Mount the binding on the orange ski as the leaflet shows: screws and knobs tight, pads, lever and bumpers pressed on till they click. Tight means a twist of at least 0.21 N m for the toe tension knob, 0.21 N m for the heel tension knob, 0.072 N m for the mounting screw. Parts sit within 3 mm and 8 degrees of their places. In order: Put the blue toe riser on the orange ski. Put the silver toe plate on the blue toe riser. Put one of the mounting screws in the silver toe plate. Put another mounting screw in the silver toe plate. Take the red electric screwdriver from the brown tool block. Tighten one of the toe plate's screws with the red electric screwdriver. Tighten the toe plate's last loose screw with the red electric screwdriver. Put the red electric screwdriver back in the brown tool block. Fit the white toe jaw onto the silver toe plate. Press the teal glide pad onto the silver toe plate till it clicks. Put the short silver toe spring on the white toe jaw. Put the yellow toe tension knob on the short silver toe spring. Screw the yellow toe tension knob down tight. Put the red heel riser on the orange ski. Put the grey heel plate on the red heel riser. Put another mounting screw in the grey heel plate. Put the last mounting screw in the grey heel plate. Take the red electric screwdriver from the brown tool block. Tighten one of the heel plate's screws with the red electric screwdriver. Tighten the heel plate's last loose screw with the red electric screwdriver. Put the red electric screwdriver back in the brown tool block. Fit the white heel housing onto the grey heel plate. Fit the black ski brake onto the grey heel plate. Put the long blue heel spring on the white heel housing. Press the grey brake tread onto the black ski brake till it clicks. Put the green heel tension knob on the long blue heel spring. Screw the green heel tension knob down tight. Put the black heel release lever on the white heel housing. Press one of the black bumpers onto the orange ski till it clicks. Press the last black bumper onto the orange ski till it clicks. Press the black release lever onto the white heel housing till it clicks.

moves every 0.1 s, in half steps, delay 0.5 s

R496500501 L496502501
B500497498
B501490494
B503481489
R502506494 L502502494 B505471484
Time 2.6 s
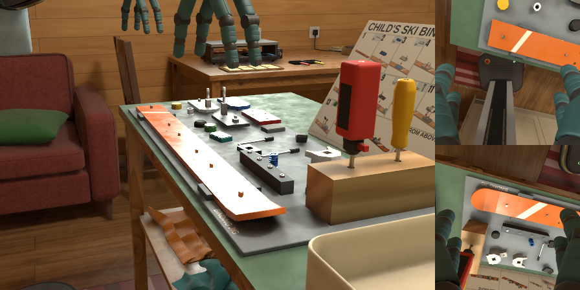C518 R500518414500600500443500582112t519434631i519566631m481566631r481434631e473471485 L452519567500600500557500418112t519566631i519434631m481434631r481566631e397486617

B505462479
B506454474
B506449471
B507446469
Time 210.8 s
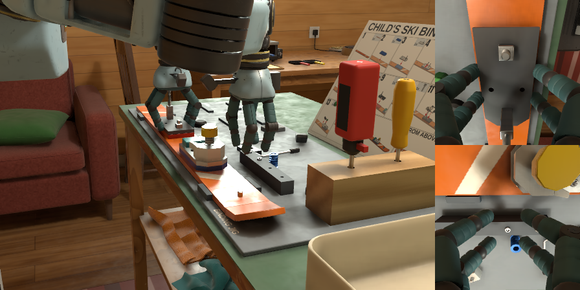C518 R516562453500600500466500594029t518478631i519522631m481522631r481478631e495505384 L476570514500600501405500468053t519534630i519464631m481465631r481534631e435500584

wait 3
Rt500498501i500502501m500503501r500497501 Lt500482496m500531491r500470491
Rt500488503i500512503m500513503r500487503
Rt500472503i500528503m500529503r500471503
Rt500466501i500538500m500538500r500462500
Rt500469498i500534497m500534497r500466497
Rt500480496
Rt500490497
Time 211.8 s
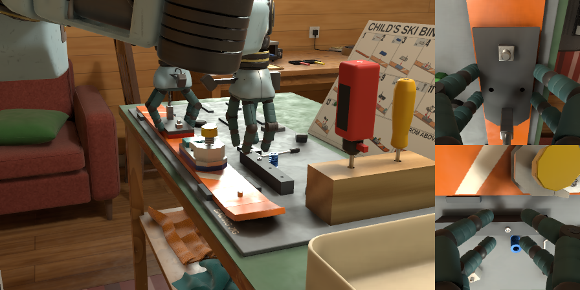C518 R516562453500600500466500594031t518477631i519523632m481523631r481477631e495505384 L476570514500600501405501468053t519534630i519464631m481465631r481534631e435500584

Rt500496499
hold
Rt500513500i500488500m500488500r500512500 Lt500491499i500517497m500516497r500484497
R499506504t500512500i500488500 Lt500499500i500499500m500500499r500500499
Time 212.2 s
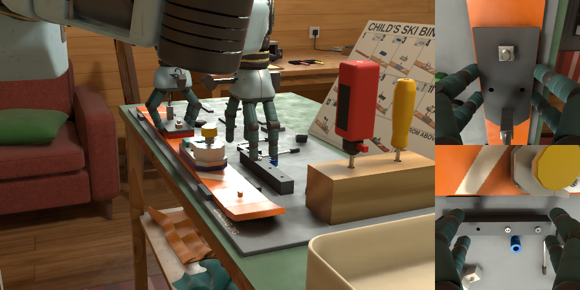C518 R516562453500600500466500594103t518440633i519559633m481559633r481441633e495505384 L476570514500600501405501468053t519534630i519464631m481465631r481534631e435500584

R499510504t500511500i500489500m500488500r500512500 Lt500502500i500498500m500498500r500502500
R497512503t500511499i500490499m500489499r500511499 Lt500504500i500496500m500496500r500504500
R497512503t500511497i500489499m500489498r500511498 L498494506t500508500i500493500m500493500r500507500
R497512503t500511494i500489495m500488493r500511493 L498478506t500509500i500493500m500493500r500507500
R497512503t500515485i500488488m500486487r500514487 L497464503t500505500i500497500m500496500r500505500
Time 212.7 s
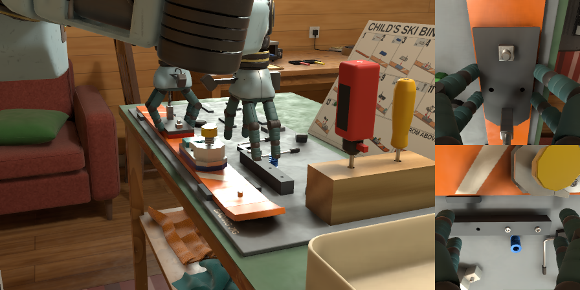C518 R516562453500600500466500594105t518440632i519561632m481561631r481439631e495505384 L476570515500600501405501468054t519534631i519464631m481464631r481535631e435500584

R497514503t500516483i500483482m500484483r500517483 L497458503r500502500
R497514503t500513486i500486484m500486485r500514485 L497466503
R498514501t500509491i500489488m500490489r500510489
R498518501t500509495i500491492m500491493r500508493
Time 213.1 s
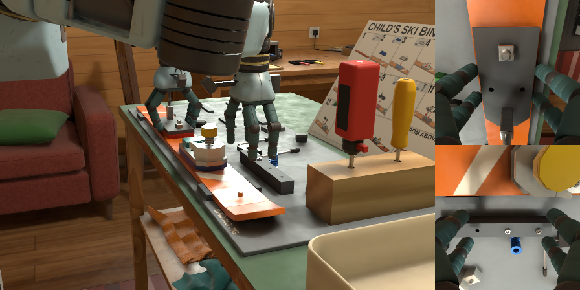C518 R516564453500600500466500594077t518455630i519547631m481547630r481453630e495506384 L476569515500600501405500468065t519540631i519459631m481459631r481540631e435500584

R498528501t500509497i500491496m500492496r500508496 L499498504
R499538504t500509499i500490498m500490498r500510498
R499544504t500505500i500494499m500494499r500505499
R497538503t500503500i500495500m500495500r500505500
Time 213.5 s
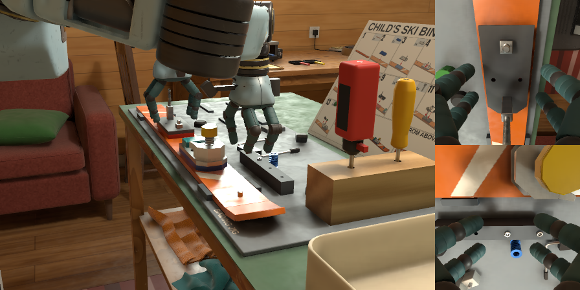C518 R516566453500600500466500594045t519471614i519532617m481531616r481469616e495506385 L476564515500600501405501468071t519544631i519456631m481457631r481543631e435498584

R497526503t500502499i500497499m500498499r500503499
Rt500505497i500493496m500493496r500507496
Rt500502499i500498499m500498499r500502499
Rt500503498i500494497m500494497r500505497
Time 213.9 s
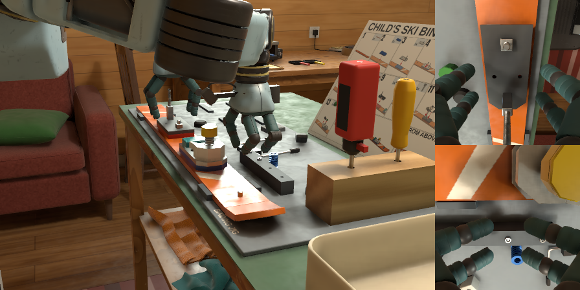C518 R516569453500600500466500594025t518481609i519522610m481521609r481479609e494508385 L476562515500600502405500468071t519544631i519457631m481457631r481543631e435497584

Rt500498502i500501502m500502502r500499502
hold
Rt500503502i500497502m500497502r500503502
Rm500496501
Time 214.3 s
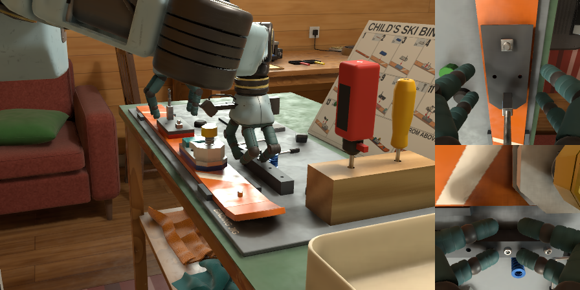C518 R516574453500600500466500594015t518485608i519516608m481516608r481484608e494509385 L476562515500600502405500468071t519544631i519457631m481457631r481543631e435497584

Rt500505500
Rt500505500i500495500m500495500r500505500
Rt500505500i500495500m500495500r500505500
Rt500505500i500495500
Rt500500499i500500499m500499500r500501500
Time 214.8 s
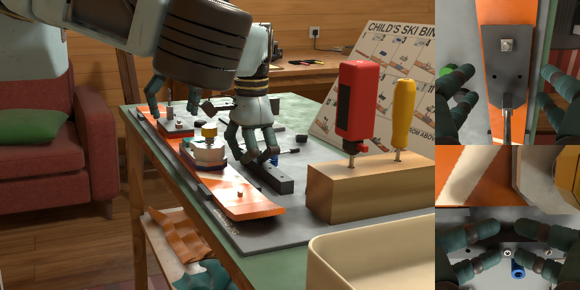C518 R516574453500600500466500594010t518487609i519513609m481513609r481487609e494509385 L476562515500600502405500468071t519544631i519457631m481457631r481543631e435497584

Rt500501498i500498498m500498498r500502498
Rt500503497i500495496m500495497r500505497
Rt500504498
hold
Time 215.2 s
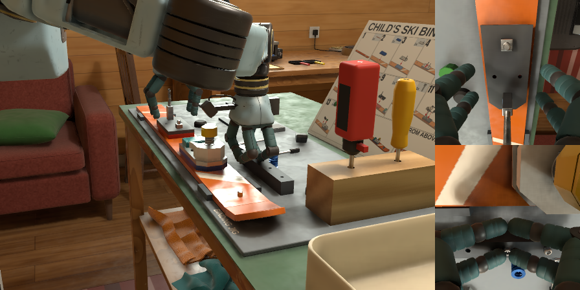C518 R516574453500600500466500594000t518494609i519507609m481508609r481492609e494509385 L476562515500600502405500468071t519544631i519457631m481457631r481543631e435497584

hold
R498496501m500495497 L511500512500484500500t500487500i500512500m500513500r500488500
R498488501 L529496521498464499500
R498480501r500505497 L555488533498436499500t500487500i500512500m500512500r500488500
R497476503 L578482545499410498500t500497500i500505500m500505500r500495500e546486466
R497472503 L594478554501390498500t500486497i500521495m500521495r500479495
R499472504 L603476559501380498500t500495500i500508499m500508499r500493499
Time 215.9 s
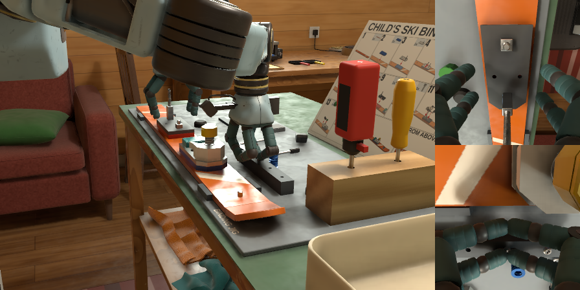C518 R516574453501600500466500594000t518494608i519506608m481507609r481492609e494509385 L476562515500600502405500468070t519543631i519457631m481457631r481543631e435497584

R499472504 L609474560501374498500t500484496i500524493m500523493r500477493
R497470503 L611474561499372498500t500505502i500493502m500493502r500507502
R496458505 L607474560499376498500
R491446510500496500500 L598476557501384498500i500487503
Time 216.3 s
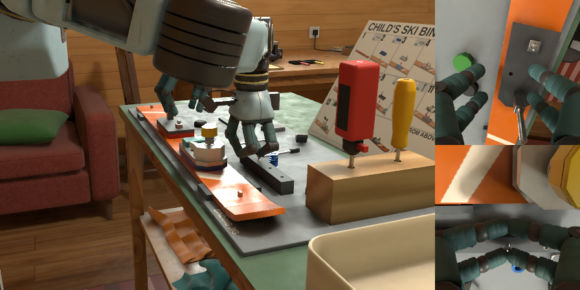C518 R516571453500600500466500594000t518494608i519506608m481507609r481492609e494509384 L483561518499600501418500443046t519530631i519468631m481469631r481531631e435497584

R469450539500482500500e500480494 L580482547501404498500
R442462572499464502500e512486516 L560486535501428496500
R419480603499448502500 L535492523501456496500
R403492619499438502500
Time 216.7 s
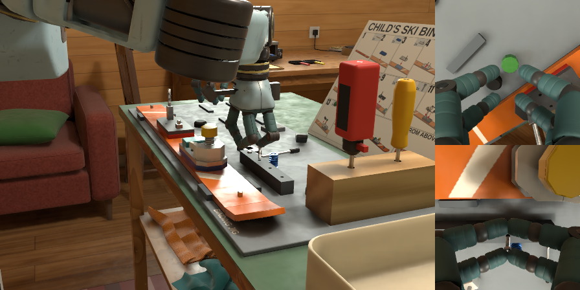C518 R516566453500600500466500594000t518494608i519506608m481507609r481492609e494507384 L500557527499600500469500405017t519519629i519485628m481485627r481515628e439496581

R396498627500434500500 L504500507501490498500
R394500629500432500500
R394500629500432500500
R394502629501432502500
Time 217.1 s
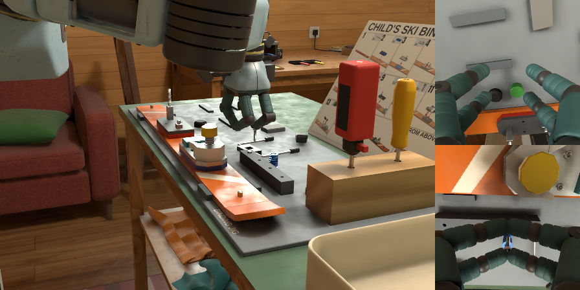C518 R513559457501600500459500591000t518494608i519506608m481507609r481492609e496505387 L514553534499600500524500403039t519528631i519473631m481473631r481528631e444495576

R395502631501432502500
R395502631502434501500
R401506625502436501500
R412512611502444501500
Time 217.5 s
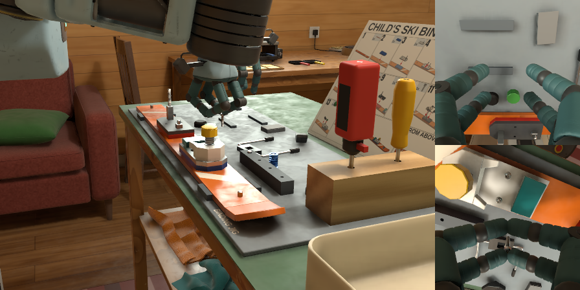C518 R498557475501600500431501573000t518494608i519506608m481507609r481492609e502506405 L516553535500600500534500406039t519528631i519472631m481472631r481528631e445495575

R436528579502460501500
R463542547502476501500
R485538523
R495526509
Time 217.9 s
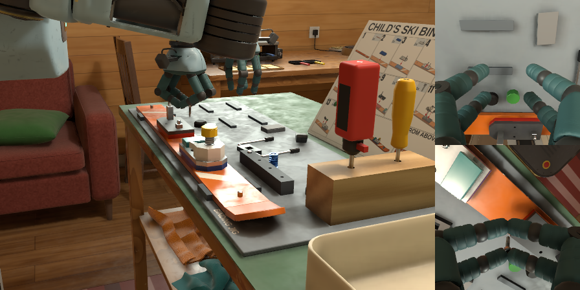C518 R482558495500600499410500543000t518494608i519506608m481507609r481492609e502507429 L516553535500600500534500406039t519528631i519472631m481472631r481528631e445495575

hold
hold
hold
hold
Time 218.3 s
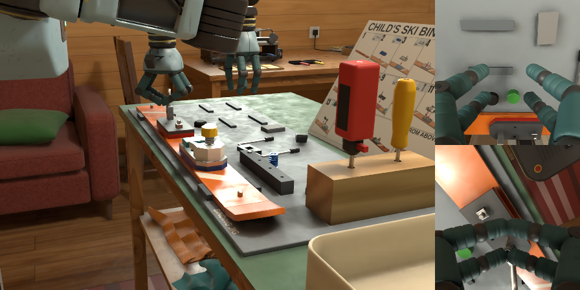C518 R471561509500600499402500519000t518494608i519506608m481507609r481492609e496509445 L516553535500600500534500406039t519528631i519472631m481472631r481528631e446495575

hold
hold
hold
L496502501
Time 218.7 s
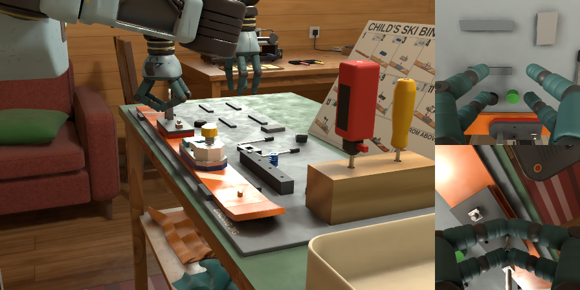C518 R470563510500600500402500518000t518494608i519506608m481507609r481492609e496510445 L516553535500600500534500406039t519528631i519472631m481472631r481528631e445495575

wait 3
R501504504
R503504505
R503508505
R503512505
R501514504
R499514504
R499516504
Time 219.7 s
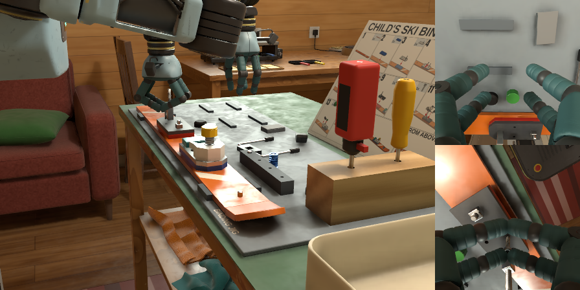C518 R471563510500600500402500518000t518494608i519506608m481507609r481492609e496510444 L516553535500600500534500406039t519528631i519472631m481472631r481528631e445495575

R499516504
R499514504
hold
hold
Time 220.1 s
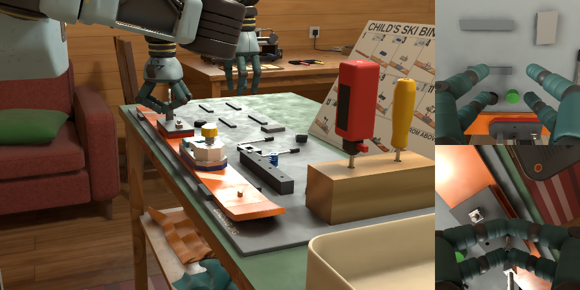C518 R471565510500600500402500518000t518494608i519506608m481507609r481492609e496511444 L516553535500600500534500406039t519528631i519472631m481472631r481528631e445495575

R499508504500500500500
hold
hold
hold
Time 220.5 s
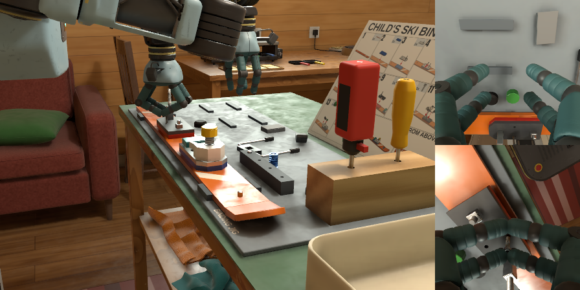C518 R471566510500600500402500518000t518494608i519506608m481507609r481492609e496511444 L516553535500600500534500406039t519528631i519472631m481472631r481528631e445495575

R499494502
R499482502
R499480504
hold
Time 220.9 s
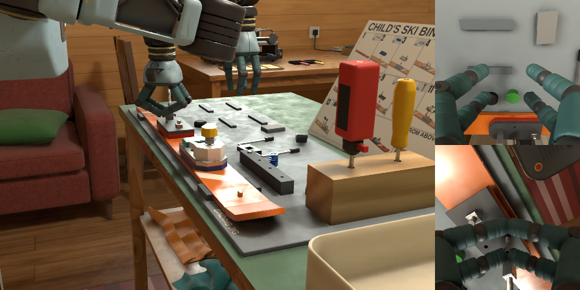C518 R471566510500600500402500518000t518494608i519506608m481507608r481492608e496511444 L516553535500600500534500406039t519528631i519472631m481472631r481528631e445495575

hold
R499500504
hold
hold
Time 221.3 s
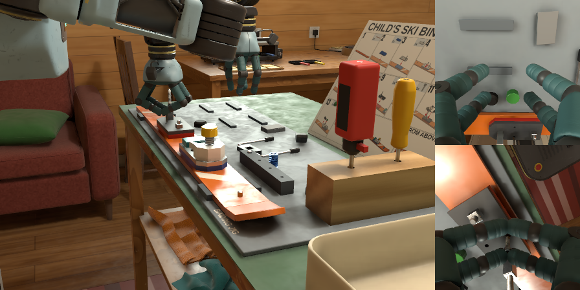C518 R471565510500600500402500518000t518494608i519506608m481507609r481492609e496511444 L516553535500600500534500406039t519528631i519472631m481472631r481528631e445495575

R499502504
hold
R497504510
R497506516
R497510516
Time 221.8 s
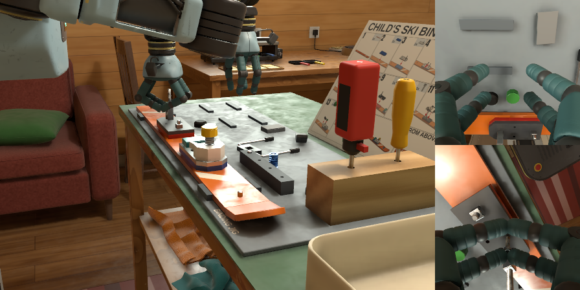C518 R471563510500600500402500518000t518494608i519506608m481507609r481492609e496510444 L516553535500600500534500406039t519528631i519472631m481472631r481528631e445495575

R498512512
R498514508
R499516504
R497516503
R498516501
hold
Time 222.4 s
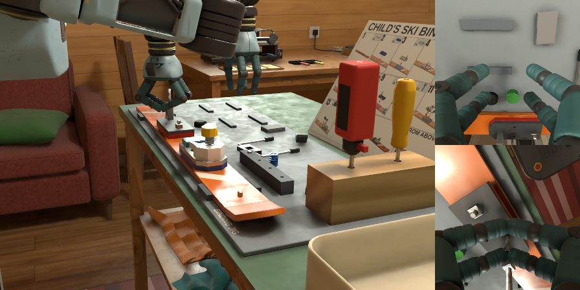C518 R471564511500600500402500518000t518494608i519506608m481507609r481492609e496510446 L516553535500600500534500406039t519528631i519472631m481472631r481528631e445495575

R499510502
hold
hold
R499496504
